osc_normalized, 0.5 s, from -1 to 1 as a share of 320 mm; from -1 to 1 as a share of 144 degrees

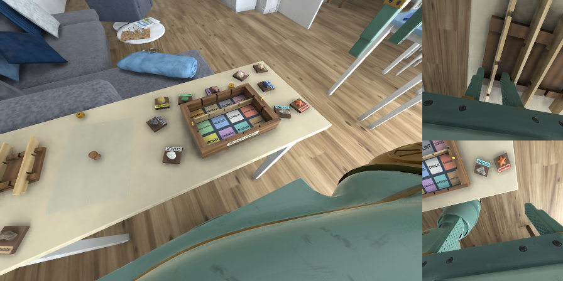R 335 -460 1085, 0 0 -100, 0 -100 0, 110. L 531 578 832, -1 1 -100, -5 -100 -1, 30. Base. Camera 185 -27 1228, 46 -20 -86, -40 -92 0

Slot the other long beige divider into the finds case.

[0.000, 0.000, 0.000, 0.000, 0.000, 0.000, -1.00, 0.001, 0.000, 0.015, 0.000, 0.000, 0.000, 0.99, 0.000, 0.000, 0.000]
